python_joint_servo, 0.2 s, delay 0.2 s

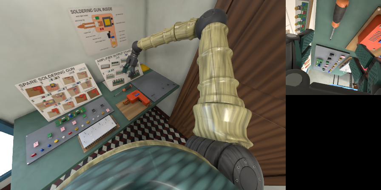R joints 123 38 37 85 -22 -62 -95, 815 -231 969, -15 52 -84, -96 -27 0, 80. Torso joints 605. Base. Head -27 47. Camera 122 -36 1454, 61 -30 -73, -45 -89 0
arm.servo_j([2.140, 0.661, 0.641, 1.477, -0.386, -1.088, -1.659])
arm.gripper.move(0.080)
torso.move(0.605)
base.move(0.000, 0.000, 0.000)
head.move(-0.463, 0.819)

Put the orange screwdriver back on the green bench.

finish()
